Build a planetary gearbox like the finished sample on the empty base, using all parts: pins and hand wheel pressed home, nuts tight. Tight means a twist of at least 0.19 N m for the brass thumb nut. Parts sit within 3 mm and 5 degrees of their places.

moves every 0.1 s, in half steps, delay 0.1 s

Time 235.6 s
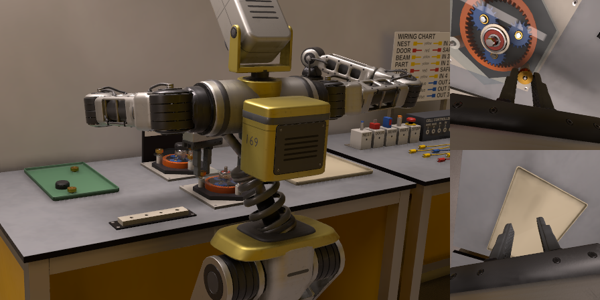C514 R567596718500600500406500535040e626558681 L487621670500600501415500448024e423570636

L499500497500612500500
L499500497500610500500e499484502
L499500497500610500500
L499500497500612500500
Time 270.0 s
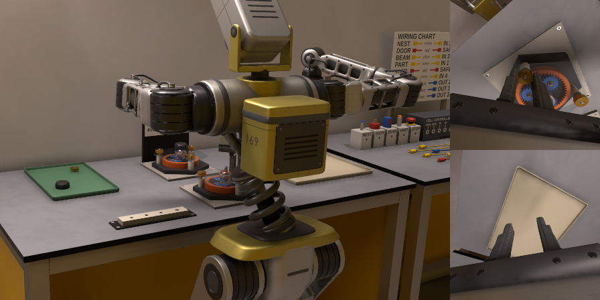C514 R567596717500600500406500535040e626558681 L513621656500600500411500545024e441563648

L498500499500612500500
L498500499500610500500e502490501
L498500499500610500500
L498500499500612500500
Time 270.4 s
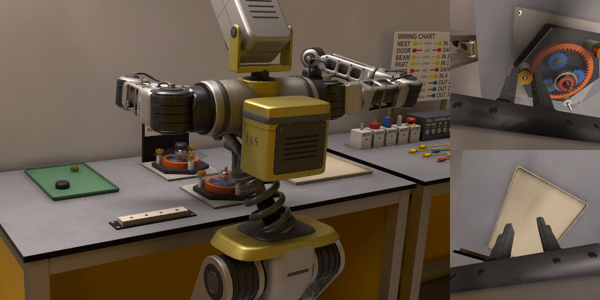C514 R567596717500600500406500535040e626558681 L513621656501600500473500596024e441561648

L498500499500612500500
L498500499500612500500
L498500499500610500500
L497500501500610500500
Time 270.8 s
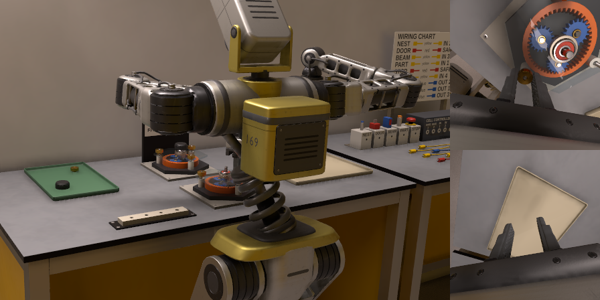C514 R567596717500600500406500535040e626558681 L513621656501600499552500585024e441561648

L497500501500612500500e504490501
L497500501500612500500
L497500501500610500500
L499500502501610498500
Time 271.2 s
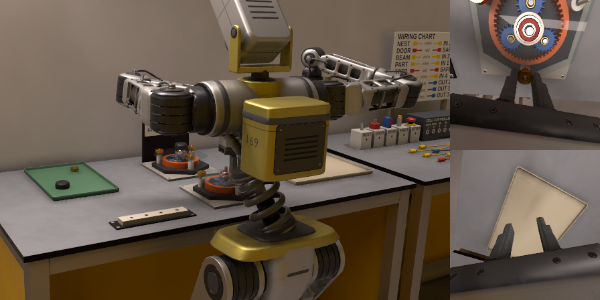C514 R567596717500600500406500535040e626558681 L513621656500600499598500519024e441560648

L499500502501612498500
L499500502501612498500
L499500502501610498500
L499500502501610498500e498494499
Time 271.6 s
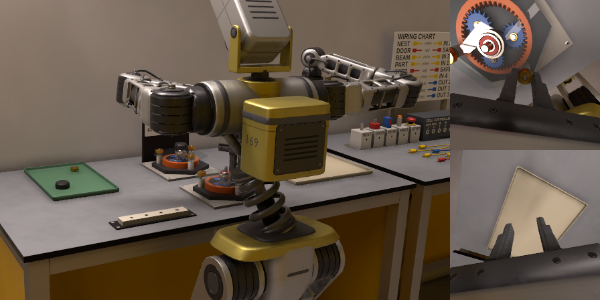C514 R567596717500600500406500535040e626558681 L512622656500600499580500441024e441559648

L499500502501612498500
L500500500500604500500
L500500500500564500500
L500500500500524500500
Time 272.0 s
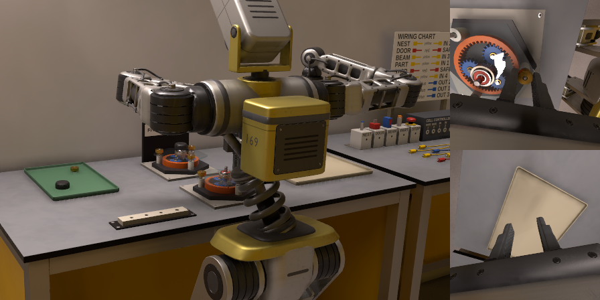C514 R567596717500600500406500535040e626558681 L512622656499600500527500404024e441559648

hold
hold
L500500500500500500510
L500500500500500500508
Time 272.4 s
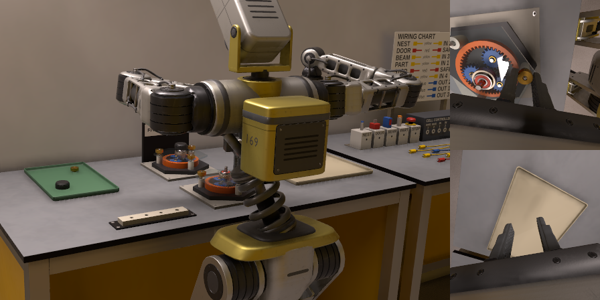C514 R567596717500600500406500535040e626558681 L512622656499600500522500403034e441559648

L500500500500492500500
L500500500500454500500
L500500500500412500500
L500500500500392500500e500500500
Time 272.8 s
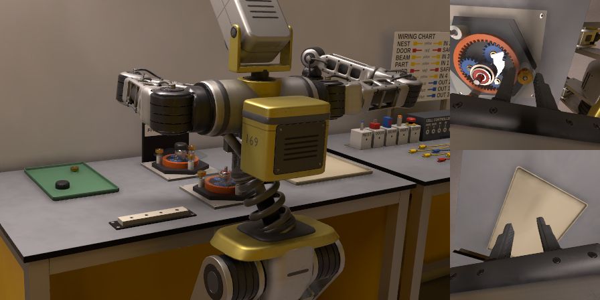C514 R567596717500600500406500535040e626558681 L512622656500600499553500415032e441559648

L500500500500390500500
L500500500500390500500
L500500500500388500500
L500500500500388500500e499498502
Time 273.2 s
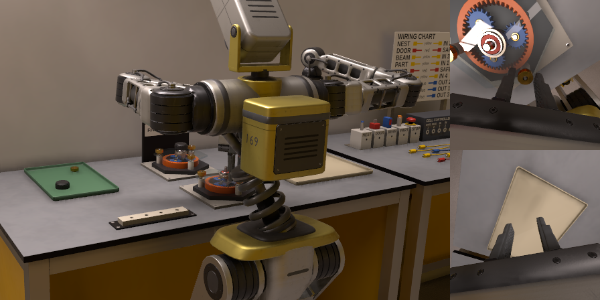C514 R567596717500600500406500535040e626557681 L512622656500600499596500471032e441559648

L500500500499390502500
L500500500499390502500
L502500501500390500500
L500500500500390500500
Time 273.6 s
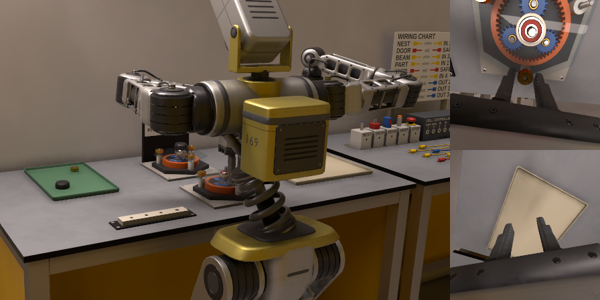C514 R567596717500600500406500535040e626558681 L512622656500600499580500560032e441560648

L500500500500388500500
L500500500499388502500e502502501
L500500500499390502500
L500500500500390500500
